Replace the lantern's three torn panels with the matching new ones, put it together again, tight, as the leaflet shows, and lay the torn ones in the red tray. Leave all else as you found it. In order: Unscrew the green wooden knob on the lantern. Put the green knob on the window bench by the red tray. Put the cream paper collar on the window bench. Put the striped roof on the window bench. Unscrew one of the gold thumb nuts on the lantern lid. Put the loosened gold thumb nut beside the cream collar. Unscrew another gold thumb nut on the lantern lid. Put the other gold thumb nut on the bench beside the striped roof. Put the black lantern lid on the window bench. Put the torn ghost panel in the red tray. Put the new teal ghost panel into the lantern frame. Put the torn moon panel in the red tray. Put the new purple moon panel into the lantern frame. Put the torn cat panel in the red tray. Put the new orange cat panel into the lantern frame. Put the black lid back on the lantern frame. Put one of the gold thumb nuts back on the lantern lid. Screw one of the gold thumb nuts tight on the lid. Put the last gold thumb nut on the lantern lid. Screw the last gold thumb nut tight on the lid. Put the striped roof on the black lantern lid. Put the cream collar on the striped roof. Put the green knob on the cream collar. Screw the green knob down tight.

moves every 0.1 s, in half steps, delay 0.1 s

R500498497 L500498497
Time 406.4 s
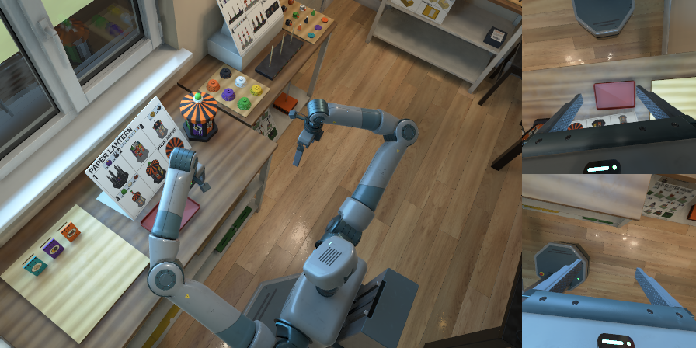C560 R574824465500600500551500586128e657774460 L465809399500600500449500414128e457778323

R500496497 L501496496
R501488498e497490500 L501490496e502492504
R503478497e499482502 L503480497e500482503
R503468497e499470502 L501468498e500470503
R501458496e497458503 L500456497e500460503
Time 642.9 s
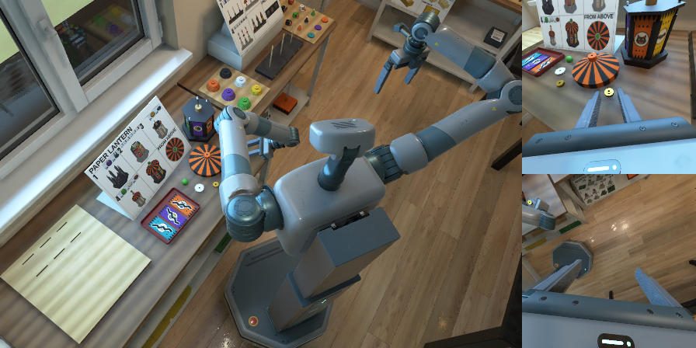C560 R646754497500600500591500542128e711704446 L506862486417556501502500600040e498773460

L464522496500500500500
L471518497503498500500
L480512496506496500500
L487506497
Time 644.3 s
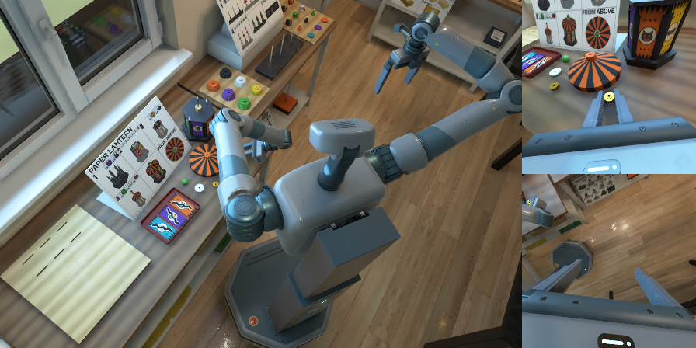C560 R646754497500600500591500542128e711704446 L499867485417556501501500600023e494775458

L506470500483506489500
L506466502474510481500
L507474501467512477500
L506482502464514474500
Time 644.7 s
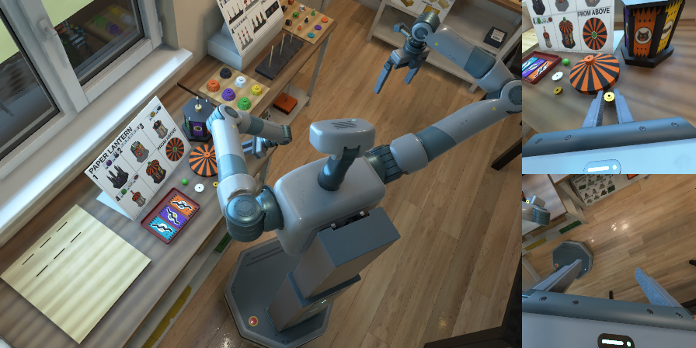C560 R646754497500600500591500542128e711704446 L500863486421561498505509599023e492771459

L507490501464516472500
L509494502465518470500
L509496502465518470500
L509498502465518470500
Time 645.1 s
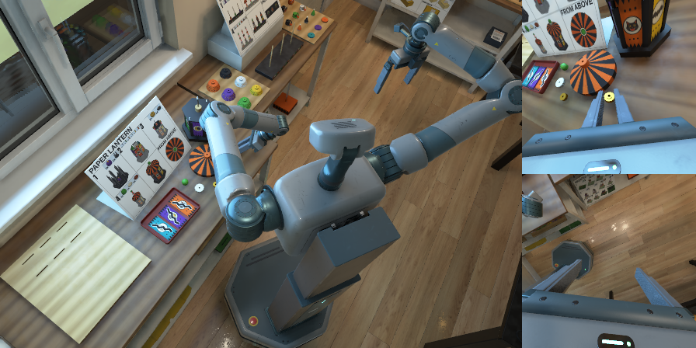C560 R646754497500600500591500542128e711704446 L501862486431572491517528595023e486767459

L507498504466520469500
L509500505468520467500
L509500505469522468500
L510500503470522467500
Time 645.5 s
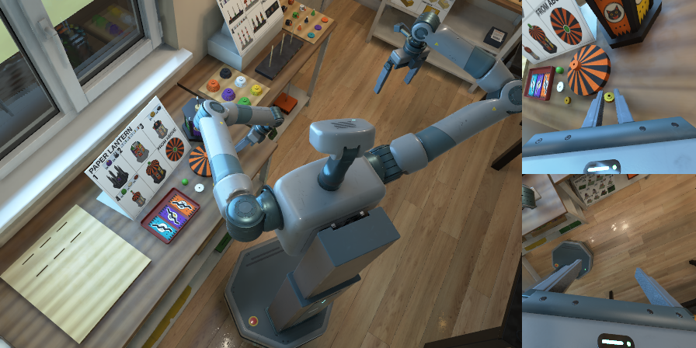C560 R646754497500600500591500542128e711704446 L503862487442580483533541585023e481765458

L512500502470522467500
L510500503472522465500
L510502503472522465500
L510502503475524465500
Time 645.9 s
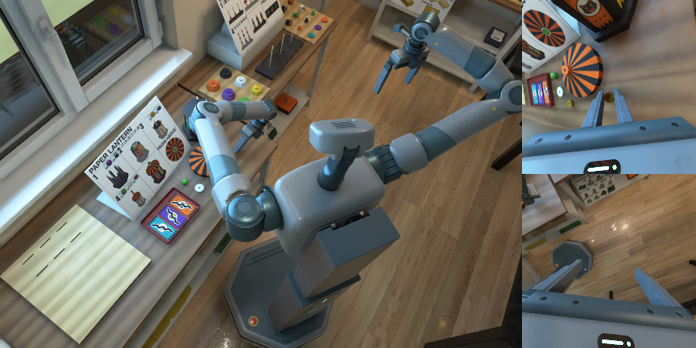C560 R646754497500600500591500542128e711704446 L505862488455586476551547572023e477765456

L510500503475524465500
L512500502476524464500
L512500502477524462500
L512500502478524461500
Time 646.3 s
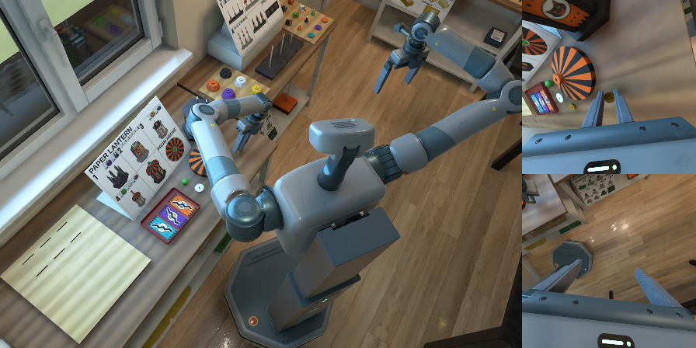C560 R646754497500600500591500542128e711704446 L506863489469589467569545557023e474767455

L509500502480524462500
L510500503481524460500
L512500502481524460500
L512500502483524459500
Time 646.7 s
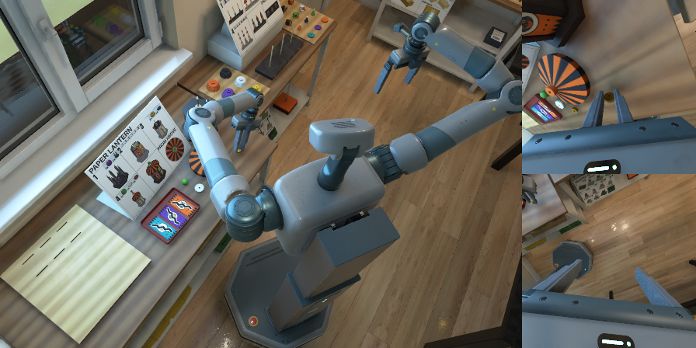C560 R646754497500600500591500542128e711704446 L508863490483590460584534542023e472769453

L510500503484524460500
L510502503485524459500
L510502503487524460500
L509502502489522464500
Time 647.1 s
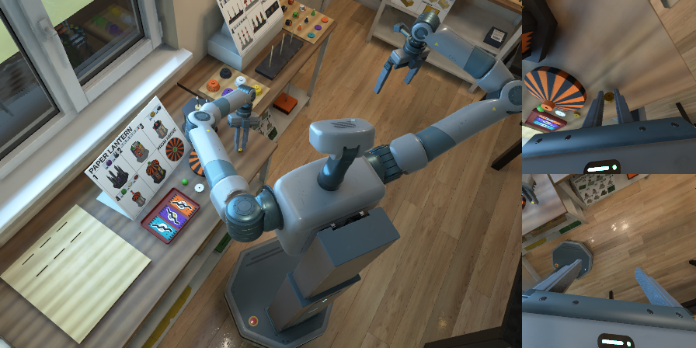C560 R646754497500600500591500542128e711704446 L510863491498588453595517527023e472773452

L507504501490518468500
L506510500494514476500
L501516498
L501518498
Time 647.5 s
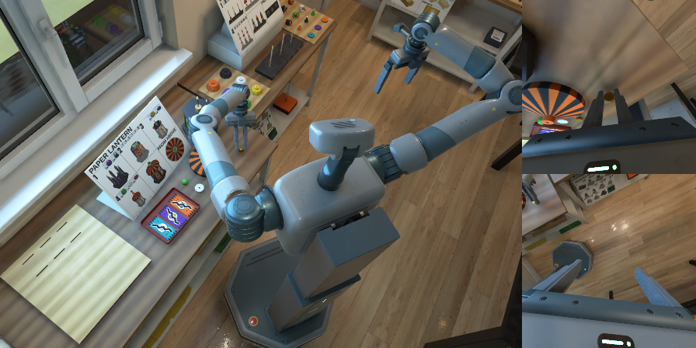C560 R646754497500600500591500542128e711704446 L511864491508585448598502517023e474777452

L500516497
hold
L500504497
hold
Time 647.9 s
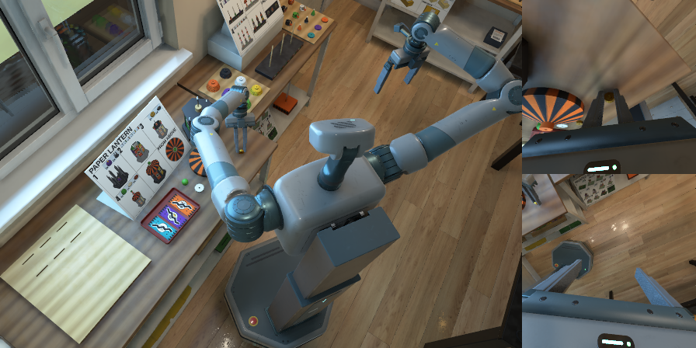C560 R646754497500600500591500542128e711704446 L511867491508585447599500516023e476779452

hold
hold
L500498497500500500521
hold
hold
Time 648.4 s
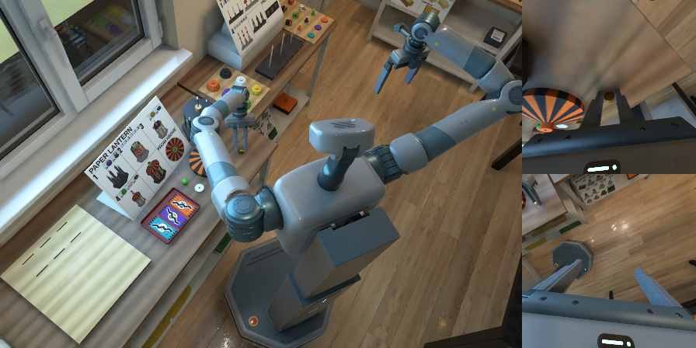C560 R646754497500600500591500542128e711704446 L512867491508585448599500516044e476780452

hold
L498496499
L496482507
L496468517
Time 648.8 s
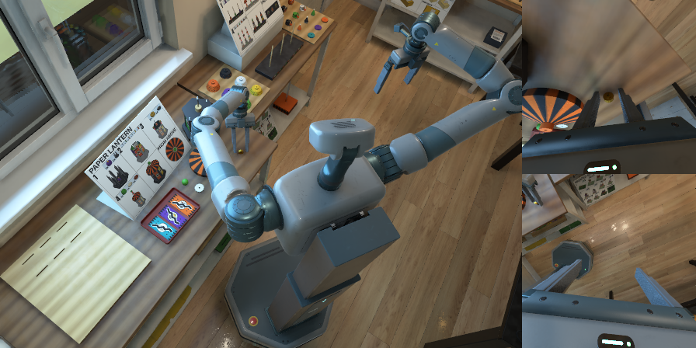C560 R646754497500600500591500542128e711704446 L511867491508585447599501516044e476780452

L496460523
L496460520
L495472512
hold
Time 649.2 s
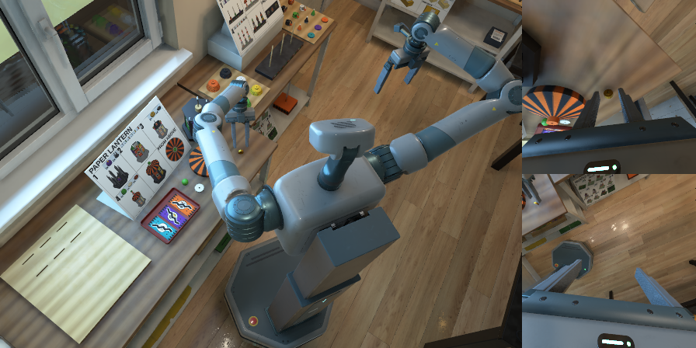C560 R646754497500600500591500542128e711704446 L511862495508585447599500516044e478777454

hold
L500496497
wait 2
L500498497
L500498497501500498500
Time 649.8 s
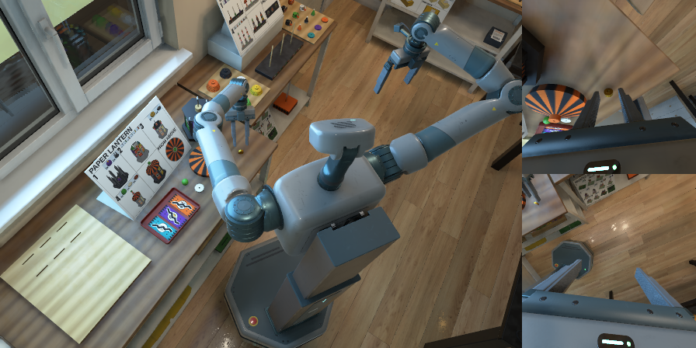C560 R646754497500600500591500542128e711704446 L511860496508585447599501516044e478776454

L500490494510500501500
L501484490520500501503
L499484486533500504500
L500490482540500505500
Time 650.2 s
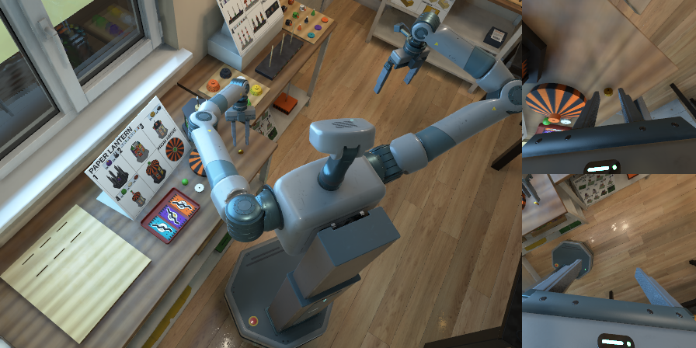C560 R646754497500600500591500542128e711704446 L511859495507588453599500516048e474774453

L500496482544500506496
L503498481547500506494
L503500481547502506500
L503500481547502506500
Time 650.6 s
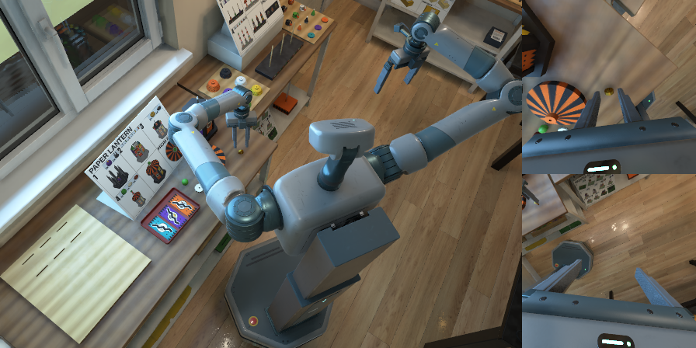C560 R646754497500600500591500542128e711704446 L511859493503597476599501516041e458769447

L501502483547502506500e443480465
L501502483547500506500
L503500484549500505500
L503500484547502506500
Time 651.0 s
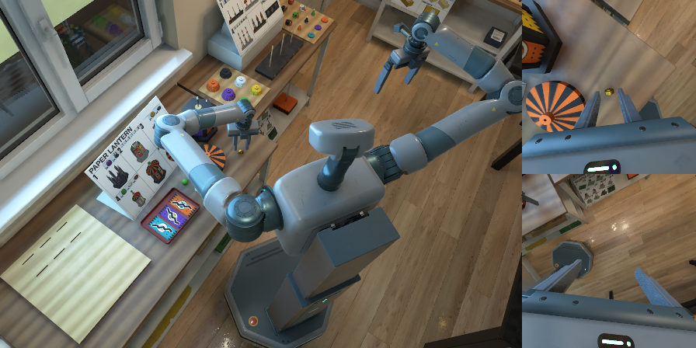C560 R646754497500600500591500542128e711705446 L511860490499600503599501515041e448766441

L501500483546502505500
L503498484543502505503
L502498486536500504500
L501496490526500504500
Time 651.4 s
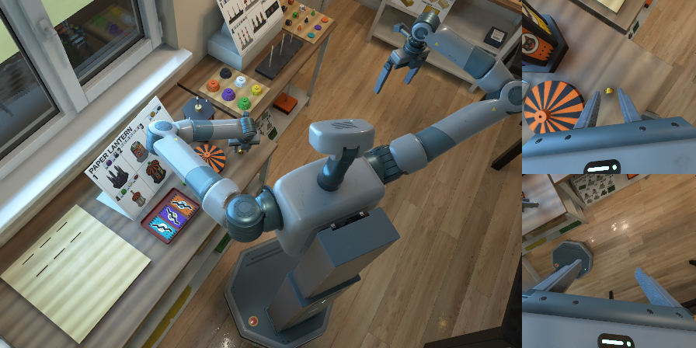C560 R646754497500600500591500542128e711705446 L511860488496596528599500514045e442767435

L501498493516500503496
hold
hold
hold
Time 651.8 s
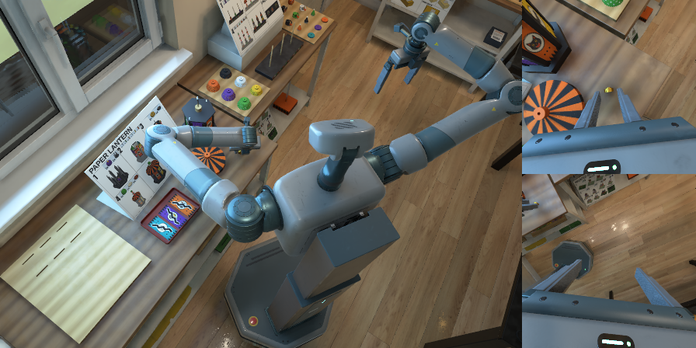C560 R646754497500600500591500542128e711705446 L512860487495593536599500514040e440770433

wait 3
L498512506501498498500e507506504
L497526513501496498500e510510506
L497536516e513518506
L497534513500498500500
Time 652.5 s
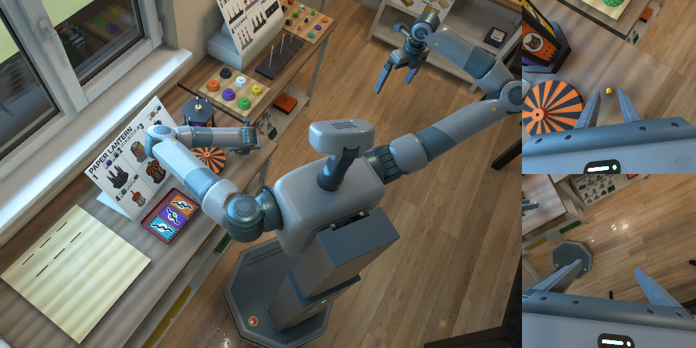C560 R646754497500600500591500542128e711704446 L511861488494593537599500515040e441771433

L497530510
L495526509
L498518506
hold
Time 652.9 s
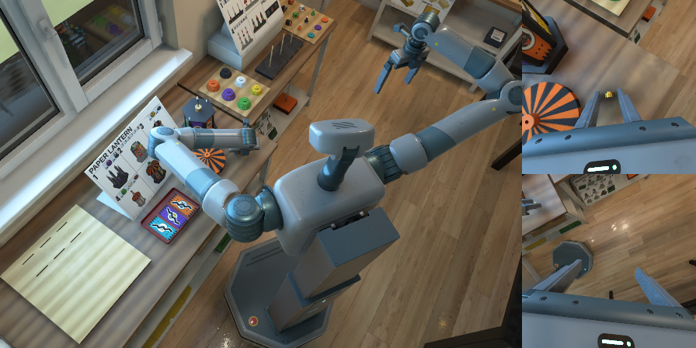C560 R646754497500600500591500542128e711704446 L511867491494593536599500516040e442774434

hold
hold
L498498499500500500460
hold
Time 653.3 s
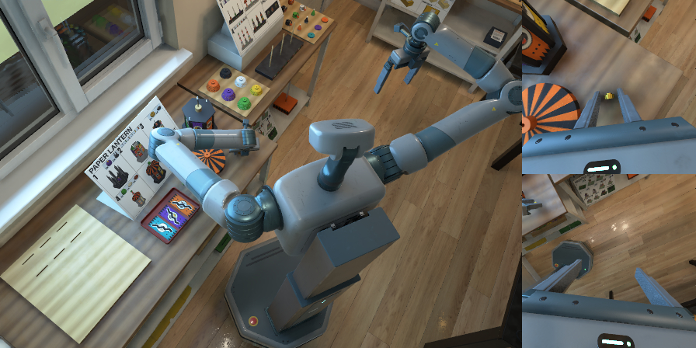C560 R646754497500600500591500542128e711704446 L511868491494593537599500516041e443775434

hold
hold
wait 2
L500480494495504503500
L500464494486510507500
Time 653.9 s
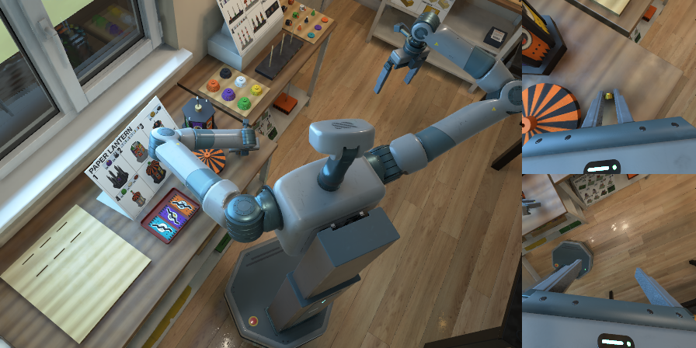C560 R646754497500600500591500542128e711704446 L511868491494593536599500516023e443775434

L501460493475518510500
L501468496467522514500
L502482494461526514500
L501490496460528513500
